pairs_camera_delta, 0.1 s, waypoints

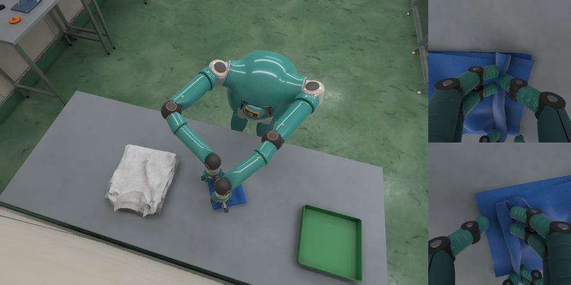R -5 193 1233, 0 47 88, 99 -10 5, 25, tips 0 -22 145, 12 21 146, -12 21 147. L 34 291 1186, 0 47 88, -98 17 -10, 0, tips 0 8 143, 12 -8 146, -12 -9 145. Base. Camera 1218, 1 -47 -88

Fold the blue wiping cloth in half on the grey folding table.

R: position x=-7 y=+1 z=+0 rotation rx=-0.2 ry=-1.3 rz=-0.6 grip=+1 thumb thumb_x=+0 thumb_y=+0 thumb_z=+0 index index_x=+0 index_y=+1 index_z=+0 middle middle_x=+0 middle_y=+0 middle_z=+0 | L: position x=+0 y=+1 z=+0 rotation rx=+0.1 ry=+0.3 rz=+0.3 thumb thumb_x=+0 thumb_y=-8 thumb_z=-4 index index_x=+0 index_y=+5 index_z=-3 middle middle_x=+0 middle_y=+5 middle_z=-3 | base forward=-1 left=+0 turn_left=+0.0
